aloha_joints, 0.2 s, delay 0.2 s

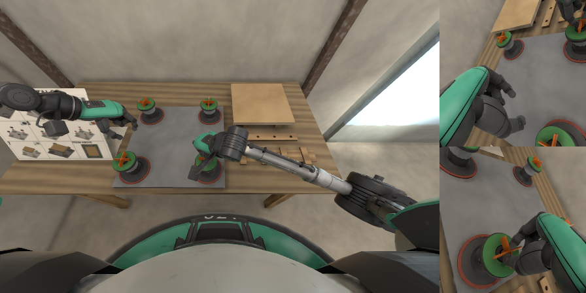R joints 33 28 -65 125 21 -77 31, 336 48 115, 2 -2 -100, 72 69 0, 0, tips 15 36 125, 16 59 125, 7 44 67, -10 42 59, -22 41 53. L joints 63 96 -74 124 99 -42 -24, 388 304 195, 0 0 -100, -71 70 0, 21, tips 15 -22 124, 15 -72 125, 6 -43 74, -10 -40 66, -21 -39 60. Torso joints 314. Base. Head 0 55. Camera 96 0 577, 52 0 -85, 0 -100 0
[1.105, 1.672, -1.283, 2.156, 1.728, -0.738, -0.412, 0.21, 0.015, -0.022, 0.124, 0.015, -0.072, 0.125, 0.006, -0.043, 0.074, -0.010, -0.040, 0.066, -0.021, -0.039, 0.060, 0.584, 0.494, -1.132, 2.182, 0.359, -1.346, 0.543, 0.00, 0.015, 0.036, 0.125, 0.016, 0.059, 0.125, 0.007, 0.044, 0.067, -0.010, 0.042, 0.059, -0.022, 0.041, 0.053, 0.314, 0.000, 0.000, 0.000, 0.000, 0.959]

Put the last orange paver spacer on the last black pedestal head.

[1.105, 1.672, -1.283, 2.156, 1.728, -0.738, -0.412, 0.22, 0.015, -0.022, 0.124, 0.015, -0.071, 0.126, 0.006, -0.043, 0.075, -0.010, -0.040, 0.066, -0.021, -0.039, 0.060, 0.577, 0.492, -1.141, 2.172, 0.339, -1.330, 0.544, 0.00, 0.016, 0.043, 0.123, 0.017, 0.054, 0.124, 0.007, 0.044, 0.066, -0.010, 0.042, 0.059, -0.021, 0.041, 0.053, 0.314, 0.000, 0.000, 0.000, 0.000, 0.959]
